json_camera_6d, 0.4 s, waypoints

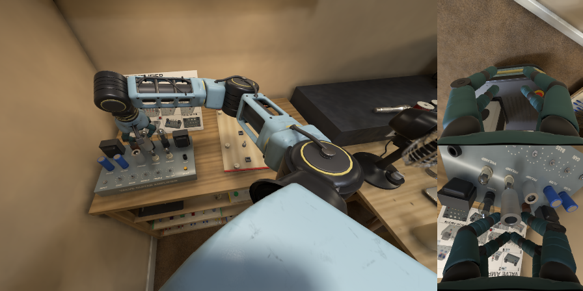R -280 -45 525, -21 32 92, -85 40 -34, 27, tips 18 -20 131, 19 23 131, -19 6 127, -19 -6 127. L -215 866 555, 7 69 72, -60 -55 58, 40, tips 19 28 131, 19 -28 131, -19 -28 131, -19 27 131. Base. Head -47 50. Camera 1398, 0 -64 -77
{"right": {"position": [-0.280, -0.045, 0.525], "rotation": [0.476, 0.859, -0.188, -0.853, 0.400, -0.336], "gripper": 0.027, "thumb": [0.018, -0.020, 0.131], "index": [0.019, 0.023, 0.131], "middle": [-0.019, 0.006, 0.127], "ring": [-0.019, -0.006, 0.127]}, "left": {"position": [-0.215, 0.866, 0.555], "rotation": [-0.797, 0.474, -0.375, -0.600, -0.546, 0.584], "gripper": 0.040, "thumb": [0.019, 0.028, 0.131], "index": [0.019, -0.028, 0.131], "middle": [-0.019, -0.028, 0.131], "ring": [-0.019, 0.027, 0.131]}, "base": [0.000, 0.000, 0.000], "head": [-0.822, 0.874]}

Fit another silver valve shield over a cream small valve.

{"right": {"position": [-0.276, -0.018, 0.563], "rotation": [0.466, 0.864, -0.191, -0.851, 0.379, -0.365], "gripper": 0.012, "thumb": [0.018, -0.007, 0.127], "index": [0.019, 0.001, 0.123], "middle": [-0.019, 0.002, 0.124], "ring": [-0.019, -0.001, 0.125]}, "left": {"position": [-0.215, 0.865, 0.555], "rotation": [-0.797, 0.474, -0.376, -0.600, -0.546, 0.584], "gripper": 0.040, "thumb": [0.019, 0.028, 0.131], "index": [0.019, -0.028, 0.132], "middle": [-0.019, -0.028, 0.132], "ring": [-0.019, 0.028, 0.132]}, "base": [0.000, 0.000, 0.000], "head": [-0.822, 0.874]}
